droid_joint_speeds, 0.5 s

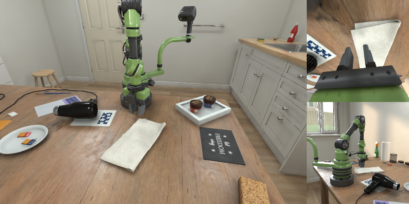R joints 30 41 138 1 2 30, 188 -106 77, 0 0 -100, 88 48 0, 30. Camera 669 -383 424, -70 53 -48, 60 80 0

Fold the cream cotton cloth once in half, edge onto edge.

[0.16, 0.46, 0.05, -0.24, -0.71, 0.45, 0.68]
